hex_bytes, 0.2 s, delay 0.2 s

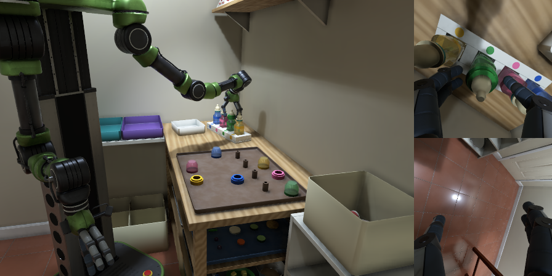R -268 520 553, 46 73 -50, 50 -68 -54, 126, tips 0 -75 146, 12 74 147, -12 74 147. L 148 420 1650, 0 100 0, -79 0 62, 68, tips 0 43 145, 12 -42 147, -12 -42 146. Base. Camera 1350, 0 32 95, 100 0 0

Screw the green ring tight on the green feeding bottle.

8008008008008008000008008008008008008008008008008008008008008008009808007C9800800834800800834800800800800
